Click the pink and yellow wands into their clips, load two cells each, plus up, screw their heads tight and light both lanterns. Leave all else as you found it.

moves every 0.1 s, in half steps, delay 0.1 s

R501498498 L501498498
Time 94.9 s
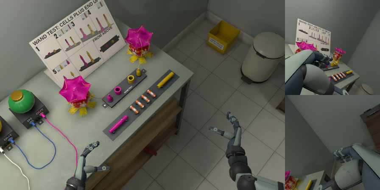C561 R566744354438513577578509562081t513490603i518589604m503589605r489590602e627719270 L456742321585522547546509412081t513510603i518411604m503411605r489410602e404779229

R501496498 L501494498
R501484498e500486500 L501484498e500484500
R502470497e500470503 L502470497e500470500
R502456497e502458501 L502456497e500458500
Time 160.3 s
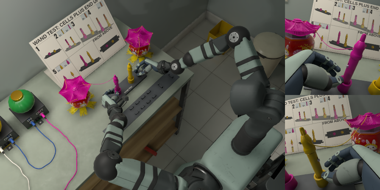C561 R485781437420550466461499592009t513529605i520550606m505550606r492534555e587714429 L459780409529550581594501465008t513471605i520450606m505450605r492466556e467716304

R491500489 L512498511500496500500
R493500493500502500500 L509498509
R495496497 L504496505
R498492496 L502494501
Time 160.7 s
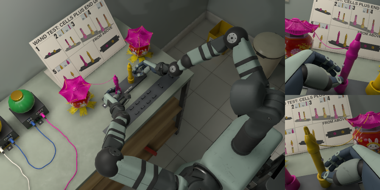C561 R483781436419549468463500593009t513529605i520550606m505550606r492534555e585714428 L460780411527550582595501468008t513471605i520450606m505450605r492466556e468716307

R500490497 L503492500
R500490497 L503492500
R500492497 L501492498
R500492497i500501500 L501492498
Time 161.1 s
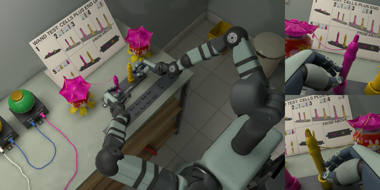C561 R483780436419549469464499593009t513529605i520550606m505550606r492534555e585713427 L461779412527551582595501468008t513471605i520450606m505450605r492466556e469715307

R500492497 L501492498
R500492497 L501492498i500499500
R500492497i501501500 L501492498
hold
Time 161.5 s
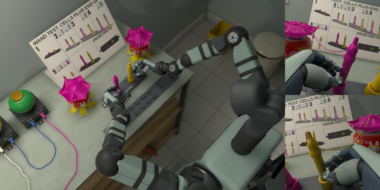C561 R483779436419549468464500593009t513529605i519550605m505550606r492534555e585712427 L460778412527550582595501468008t513471605i520450606m505450605r492466556e469714307

hold
R500496497i501501500 Li500499500
hold
hold
hold
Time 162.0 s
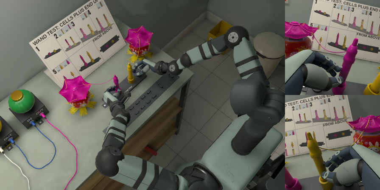C561 R483778436419549468464500593009t513529605i520550605m505550606r492534555e585712427 L460777412527550582595501468009t513471605i520450605m505450605r492466556e469714307

R500494497
R500492497
hold
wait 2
R517494504500502500500t500498500i501503501m500501500 L495496479500498500500t500502500i500498500m500499500
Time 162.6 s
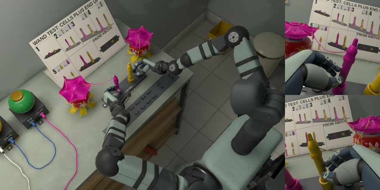C561 R483778436419549468464500593009t513529605i520550605m505550606r492534555e586712427 L460777412527550582595501468009t513471605i520450605m505450605r492466556e469714307

R537490510501504496500t500499500 L492492460497496500500
R560478506502512487500t500495500i500505500m500504500 L500478441487488501500t500505500i500496500m500496500e505470459
R571464494505520479500t500493500i499506500m500507500 L515464432479480502500t500508500i500493500m500493500
R573458484506524475500t500490500i499509500m500510500 L523456430474476501500t500510500i500491500m500490500
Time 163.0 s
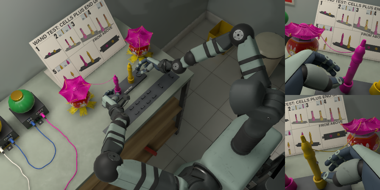C561 R489776437420553472467501595013t513527605i521553606m505552606r492534555e591707427 L459776405524554581596500472012t513473605i520448605m505448605r492466556e469711301

R571456480505526472500t500488500i499510500m500511500 L526456433472474502500t500511500i500489500m500488500
R567456482504526471500t500488500i500511500m500512500 L525456437472474502500t500512500i500489500m500488500
R563456484505528472500t500488500i500511500m500512500 L523456440473474503500t500512500i500488500m500488500
R554464487505524476500t500488500i500512500m500512500 L519464450476478503500t500512500i500488500m500489500
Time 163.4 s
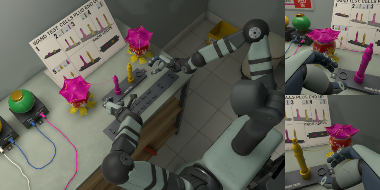C561 R504767433428568487484502599036t513515605i520564606m505564606r492534555e596691416 L464767390509568573599498490036t513485605i520436605m506436605r492466556e478695298

R537474490504516483500 L514474463483482503500i500492500
R519488494501508491500 L507488480
hold
L500500500497500500500
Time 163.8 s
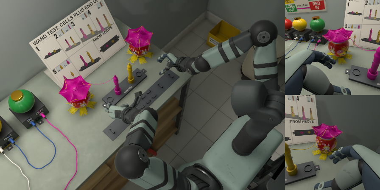C561 R512762432435576497497501600059t512504605i520575606m505575606r492534555e596683406 L466762382499576565600499503058t513496605i520425605m506425605r492466556e487687299

R501498498
L503496500500500500500
hold
hold
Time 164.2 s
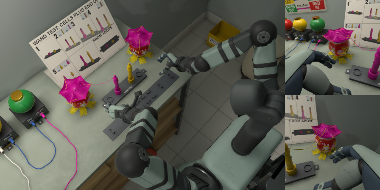C561 R512762432436576497497502600060t512503605i520576606m505576606r492534555e596683406 L466762382499577564600499503059t513497605i520425605m506425605r492466556e488687299

L501500498
R500500497
hold
hold
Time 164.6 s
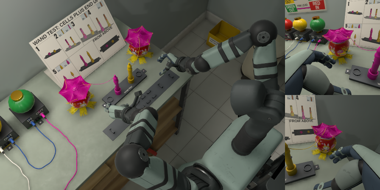C561 R512763431436576497497501600060t512503605i520576606m505576606r492534555e596683406 L466762382499577564600499503059t513497605i520425605m506425605r492466556e488687299

R501498498
hold
hold
hold
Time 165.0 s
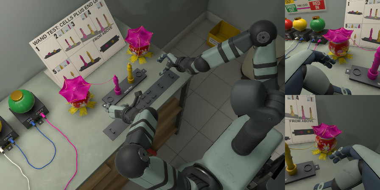C561 R512762431436576497497501600060t512503605i520576606m505576606r492534555e595683406 L466762382499577564600499503059t513497605i520425605m506425605r492466556e488687299

hold
hold
hold
hold
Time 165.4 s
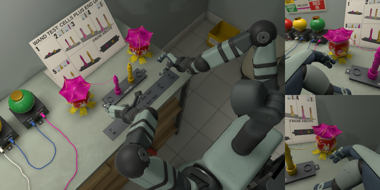C561 R512762431436576497497501600060t512503605i520576606m505576606r492534555e595683406 L466762382499576564600499503059t513497605i520425605m506425605r492466556e488687299

done
